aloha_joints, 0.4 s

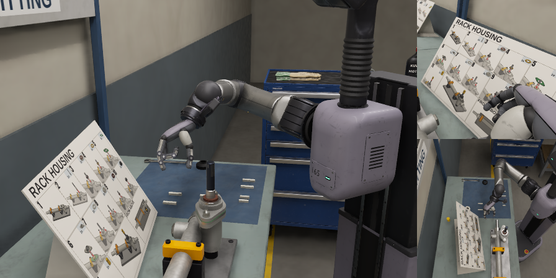R joints 117 85 81 136 77 61 -97, 435 -155 185, 14 51 -85, 96 -27 0, 31, tips 12 9 104, 12 69 105, 6 36 62, -8 33 56. Torso joints 737. Base. Camera 782 759 572, -41 -86 -31, -90 43 -1
[2.042, 1.491, 1.406, 2.381, 1.351, 1.066, -1.691, 0.38, 0.012, 0.009, 0.104, 0.012, 0.069, 0.105, 0.006, 0.036, 0.062, -0.008, 0.033, 0.056, 0.737, 0.000, 0.000, 0.000]

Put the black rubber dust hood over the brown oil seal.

[2.056, 1.737, 1.392, 2.376, 1.291, 1.141, -1.745, 0.45, 0.012, 0.005, 0.104, 0.012, 0.074, 0.105, 0.005, 0.037, 0.062, -0.008, 0.033, 0.056, 0.737, 0.000, 0.000, 0.001]
